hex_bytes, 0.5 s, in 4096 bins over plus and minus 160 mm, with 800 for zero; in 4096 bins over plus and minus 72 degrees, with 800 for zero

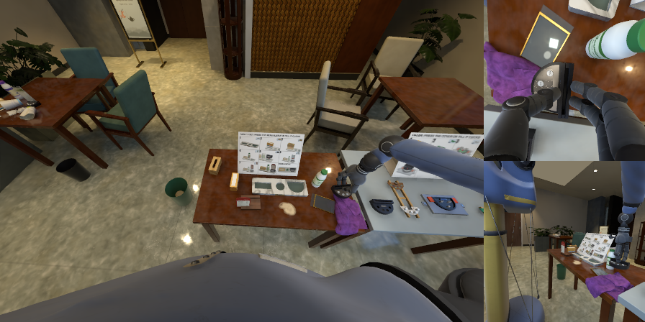R 598 858 453, 0 100 3, -9 -3 99, 15, tips 0 -18 176, 15 20 178, -15 19 178. Base. Camera 1741, -1 80 60, 100 1 0

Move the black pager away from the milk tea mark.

67BD819438007FF8AEFFB800800800800800800800800800800800800
